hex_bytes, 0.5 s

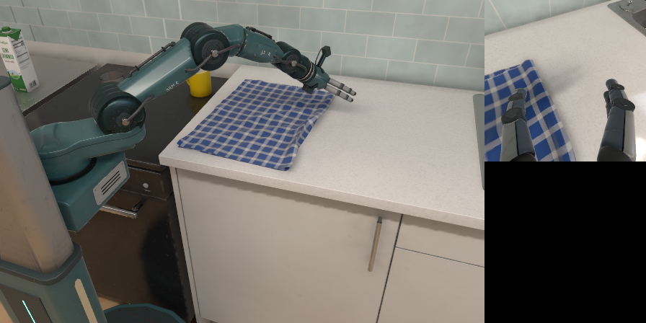R 240 565 1121, 66 64 39, 60 -14 -79, 106, tips 0 -63 122, 10 63 123, -10 63 123. Camera 699, -2 58 81, 100 4 0

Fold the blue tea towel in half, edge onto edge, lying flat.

7DC89D49E91062A725003800800800800800800800800800
